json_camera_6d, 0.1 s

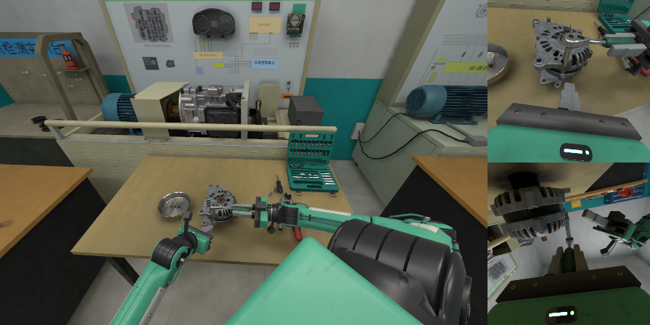R -29 183 722, -100 -6 8, -10 61 -79, 21. L -131 253 711, 35 -1 94, 90 26 -34, 0. Camera 735, 0 -79 -62
{"right": {"position": [-0.029, 0.183, 0.722], "rotation": [-0.002, 0.792, 0.611, -0.098, 0.608, -0.788], "gripper": 0.021}, "left": {"position": [-0.131, 0.253, 0.711], "rotation": [0.244, -0.965, -0.098, 0.904, 0.263, -0.337], "gripper": 0.000}}

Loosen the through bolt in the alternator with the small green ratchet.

{"right": {"position": [-0.028, 0.174, 0.733], "rotation": [0.008, 0.792, 0.610, 0.067, 0.608, -0.791], "gripper": 0.000}, "left": {"position": [-0.131, 0.253, 0.711], "rotation": [0.244, -0.965, -0.098, 0.904, 0.263, -0.337], "gripper": 0.000}}
